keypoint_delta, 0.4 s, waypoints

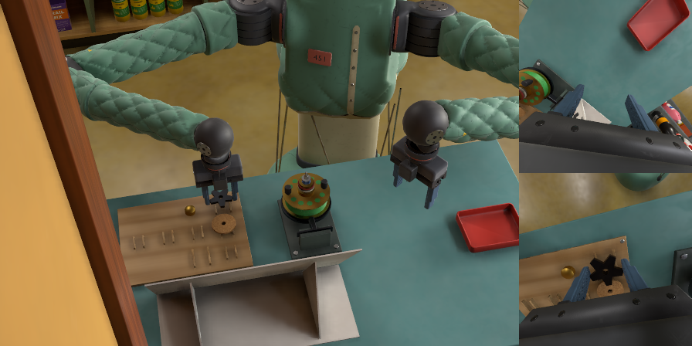R -148 1471 1219, 0 100 1, 98 0 18, 56. L 282 1311 1088, 0 100 0, 68 0 -73, 75. Camera 1514, -3 75 66, 100 4 0

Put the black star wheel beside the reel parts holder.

R499502501511500501492500497 L500500500500500501500500500
